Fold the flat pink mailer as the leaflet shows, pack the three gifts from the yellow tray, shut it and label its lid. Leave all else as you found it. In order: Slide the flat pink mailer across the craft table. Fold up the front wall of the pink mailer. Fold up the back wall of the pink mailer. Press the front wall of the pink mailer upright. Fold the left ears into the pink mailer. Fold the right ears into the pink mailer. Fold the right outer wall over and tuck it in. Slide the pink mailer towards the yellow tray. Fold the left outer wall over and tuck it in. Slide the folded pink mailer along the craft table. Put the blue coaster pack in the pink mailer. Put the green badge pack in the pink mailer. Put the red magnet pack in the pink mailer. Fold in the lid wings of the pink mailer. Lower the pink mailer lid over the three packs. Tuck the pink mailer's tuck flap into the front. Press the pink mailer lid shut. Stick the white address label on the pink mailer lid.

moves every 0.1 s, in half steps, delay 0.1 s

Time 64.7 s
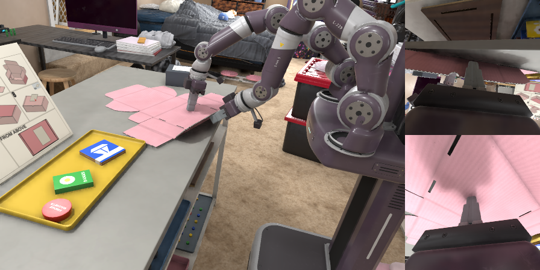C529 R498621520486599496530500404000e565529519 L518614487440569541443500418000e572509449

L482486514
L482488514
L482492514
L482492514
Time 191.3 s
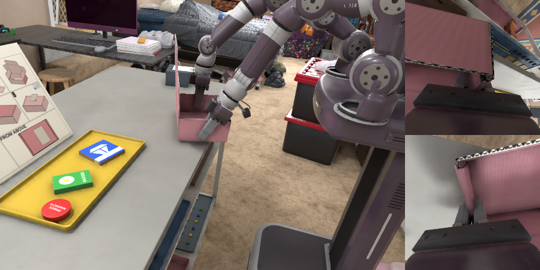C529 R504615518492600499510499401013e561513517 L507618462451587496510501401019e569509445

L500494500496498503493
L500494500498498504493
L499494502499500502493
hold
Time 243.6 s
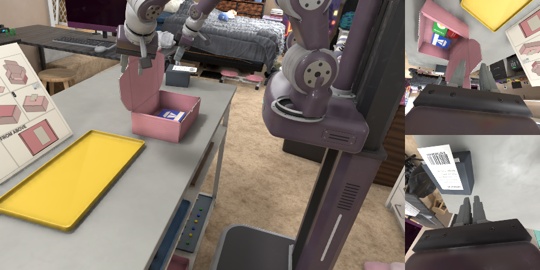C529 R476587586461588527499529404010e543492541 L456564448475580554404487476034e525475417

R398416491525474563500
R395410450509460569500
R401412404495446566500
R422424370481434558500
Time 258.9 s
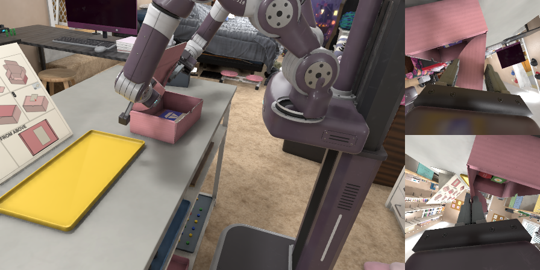C529 R474589512453544424585547475007e539509537 L464588466500543590418449525060e498503415

R511514496506500525500 L516506494507500523500
R512514499505500522500 L515506496506500520500
R507512499505502513500 L510504498505500513500
R501508498502502505497
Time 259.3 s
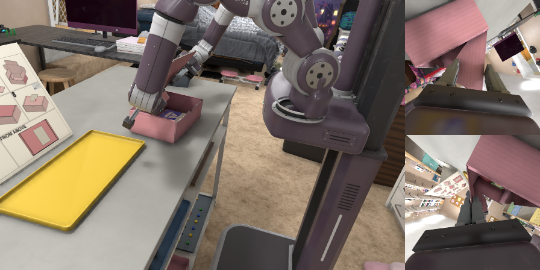C529 R477591511446539426575562478007e541510537 L468590465494538592428434522060e499504413

R500506500500500500500
hold
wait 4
L500498504
hold
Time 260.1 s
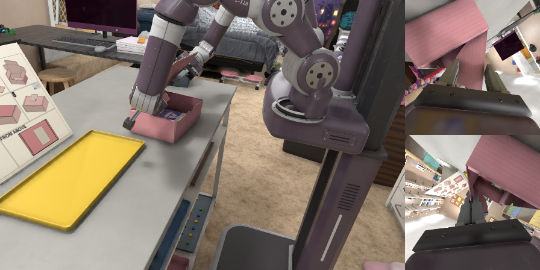C529 R477591511445539426575563478007e541510537 L468590465493537593428434522060e498505413

hold
hold
R498508499 L493500486
R498512499 L488500470500500500494
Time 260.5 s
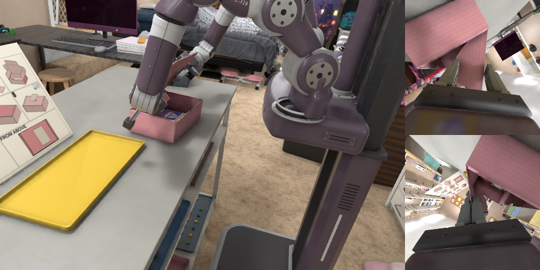C529 R477591511445539426575563478007e541510537 L467590465494537592428434522060e498505413

L489494464
L488482465498500499494
R502506501499500502500 L486468478493496492500
R502506501500500504500 L485456489488494483494
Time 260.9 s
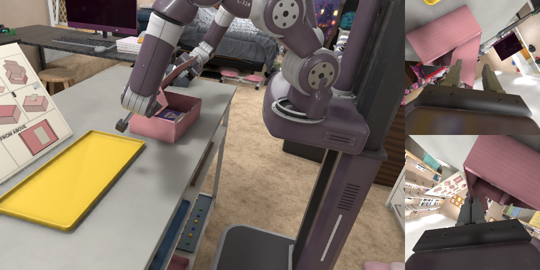C529 R477592511445539426574563478007e541511537 L464587457493539592428435522048e499504408

R502506501502500505500 L489450495485494480500
R502506501502500505500 L493446501485492480494
L512442526485492480500
L531440552484494477494
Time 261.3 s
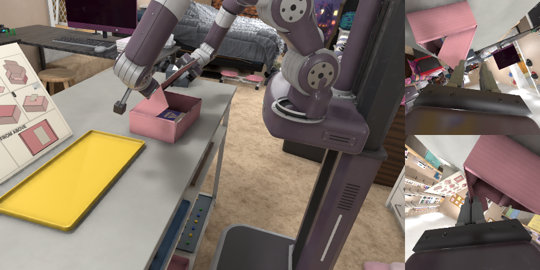C529 R477592511443538427572567479007e541511537 L462576456494549587417449523036e505494410

L540438561484494477500
L542436562484494477494
L543434563484494477500
L543440563483494479494
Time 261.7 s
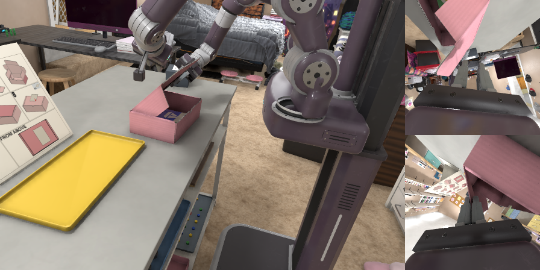C529 R477592511443538427571567479007e541511537 L471562470499560580408467524024e518480419

L551468566486494482500
L556496573490496484494
L557512576492496485500
L555516575491496487496
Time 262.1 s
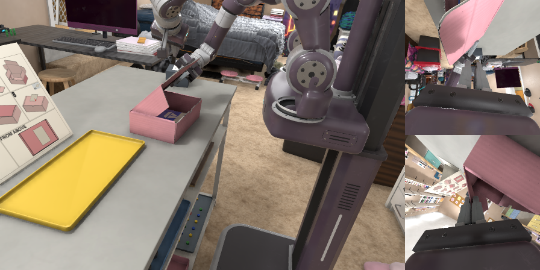C529 R477592511443538427571567479007e541512537 L482557485504568574404482522012e529473427

L552518567
L547518555
L527512533
L509504509
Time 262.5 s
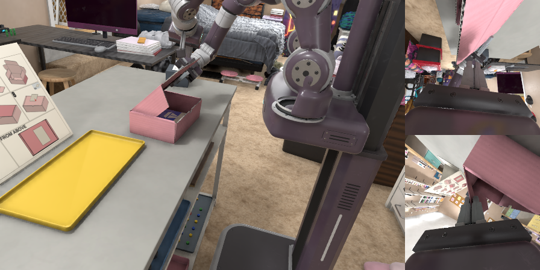C529 R477592511443538427571567479007e541511537 L492561498506570571403487521005e533473434

L503502499501500498500
hold
hold
L510508498
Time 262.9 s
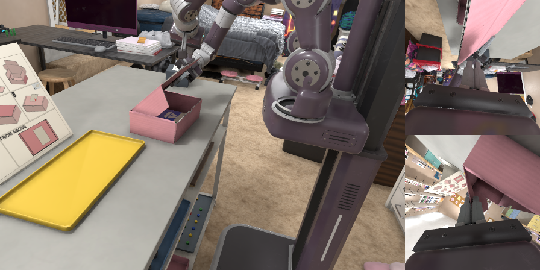C529 R477592511443538427572567479007e541511537 L492562499506570571403488521005e533473434

L520516494
L525516494
L523514493
L520516494
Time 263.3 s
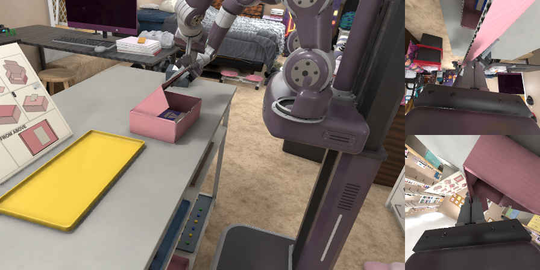C529 R477593511443538427571567479007e541512537 L496565498506570572403488520005e533473434

L520520494
R497502501 L519524493
L520528492
L515530492e482506509
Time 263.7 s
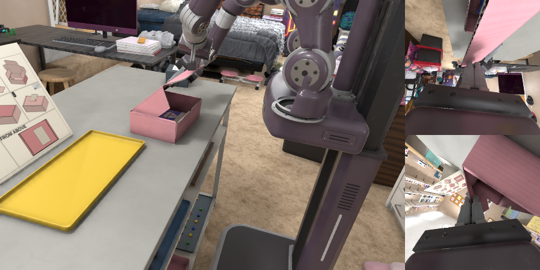C529 R477593511443537427571568480007e541512537 L499569497506569572403487520005e533474435

Re504504497 L512532493e487502505
L508530493e480512510
L503528493
L500526496
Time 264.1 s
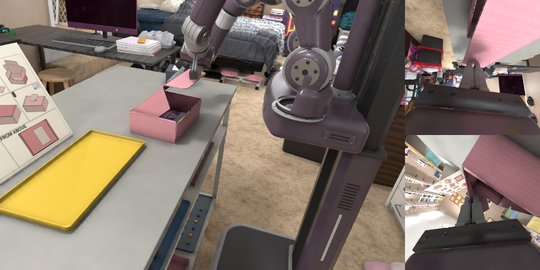C529 R477593511443537426570568480007e542513537 L501575496506569572403487520005e530476437

L496524498
L494520499
L493518501
L490516502
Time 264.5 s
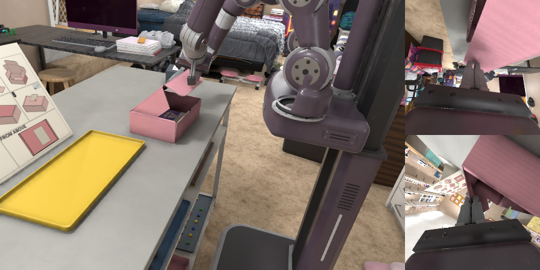C529 R477593511443537427570568480007e542513537 L500579496507569572403488521005e526479438

L490514502
L493510501
hold
hold
